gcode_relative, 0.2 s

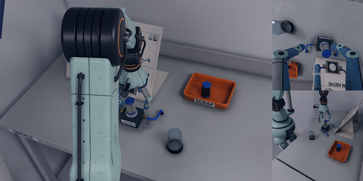R 418 138 144, 0 0 -100, 36 93 0, 79, tips 0 -47 146, 41 24 146, -41 24 147. Base. Camera -214 -246 917, 61 37 -70, 43 -90 -10

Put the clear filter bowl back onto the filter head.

G91 G1 X-6.4 Y-22.3 Z-2.2 A0.2 B-0.1 C7.8 S79.6
